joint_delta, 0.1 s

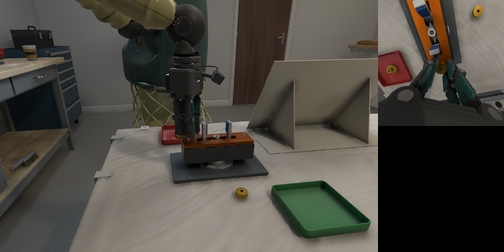R joints 122 51 43 115 -80 -63 -163, 667 -290 119, 0 0 -100, 58 -81 0, 20. Torso joints 591. Base. Camera 1126 -552 334, -80 47 -37, 51 86 -1

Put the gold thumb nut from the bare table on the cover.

R499499499500498502501490 B500500500
